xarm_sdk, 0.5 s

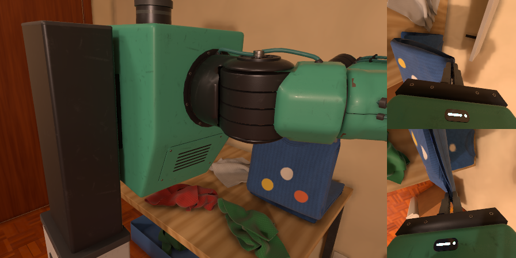R 516 -227 347, 47 3 -88, 88 7 47, 8. L 486 22 341, 87 7 -49, 49 4 87, 5. Base. Camera -256 -479 584, 63 71 -32, 75 -66 4
right.set_servo_cartesian([516.3, -227.4, 347.1, 151.8, 0.2, 94.6])
right.set_gripper_position(60)
left.set_servo_cartesian([486.5, 21.8, 341.3, 119.5, -0.2, 94.7])
left.set_gripper_position(41)
base.move(0.0, 0.0, 0.0)

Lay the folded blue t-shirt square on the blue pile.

right.set_servo_cartesian([511.4, -227.6, 336.0, 151.9, 0.3, 94.7])
right.set_gripper_position(38)
left.set_servo_cartesian([482.2, 22.3, 329.8, 119.3, -0.3, 94.9])
left.set_gripper_position(0)
base.move(0.0, -0.2, 0.0)
